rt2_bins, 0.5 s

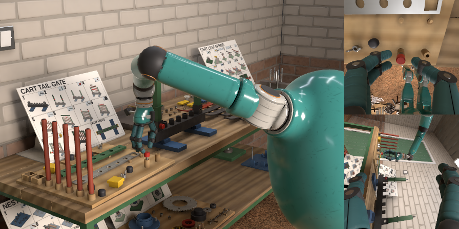R 287 -174 962, 23 95 21, -24 -15 96, 126, tips 0 -75 146, 12 74 147, -12 74 147. L 502 316 936, 0 0 -100, 25 -97 0, 35, tips 0 27 145, 12 -26 147, -12 -26 147. Base. Camera -814 1294 1523, 74 -62 -28, -64 -77 -1

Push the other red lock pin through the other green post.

0 128 128 128 128 128 128 0 128 128 128 128 128 128 128 128 128 127 127 124 128 128 128 184 128 128 128 128 128 128 128 129 128 128 128 128
